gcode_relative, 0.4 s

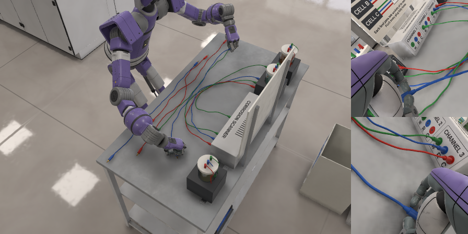R 551 -439 -4, 6 -5 -100, 65 76 0, 10, tips 17 29 106, 18 64 107, 7 43 75, -10 40 66. L 469 234 131, 16 -6 -99, -74 65 -16, 0, tips 18 -37 105, 19 -57 107, 6 -45 63, -10 -43 55. Base. Camera 1076 -1116 1331, -38 50 -78, 82 57 -3

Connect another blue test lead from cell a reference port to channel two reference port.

T1 G91 G1 X0.0 Y0.0 Z0.0 A0.0 B0.0 C0.0 S2.8
T1 M100 (thumb) -0.1 5.2 -0.1
T1 M100 (index) 0.3 -4.8 -0.1
